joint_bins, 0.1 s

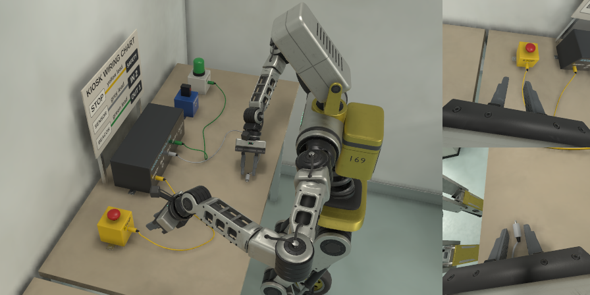R joints 83 52 -125 123 -92 24 -38, 283 -79 29, -8 63 -77, 99 12 0, 31. L joints 75 92 -77 120 -106 49 24, 462 378 214, 66 -12 -75, -18 -98 0, 30. Torso joints 424. Base. Camera 58 1185 1268, 19 -73 -66, -97 -26 1

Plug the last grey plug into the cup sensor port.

126 127 128 127 125 127 130 71 128 128 128 128 128 128 128 71 128 128 128 128
